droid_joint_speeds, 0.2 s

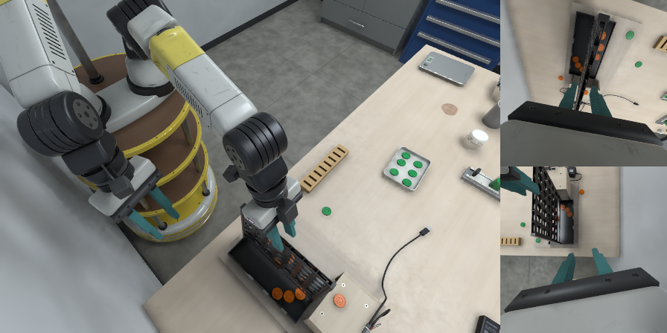R joints -47 27 -62 105 35 43 137, 644 -162 325, 36 9 -93, 23 -97 0, 40. L joints -28 56 -32 51 15 59 7, 833 2 286, 34 1 -94, -2 100 0, 30. Camera 913 -174 840, -39 38 -84, 71 71 -1

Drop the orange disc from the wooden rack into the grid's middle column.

[0.00, 0.00, 0.00, 0.00, 0.00, 0.00, 0.00, 0.64, -0.04, -0.15, -0.02, 0.04, -0.04, 0.10, -0.01, 0.72]
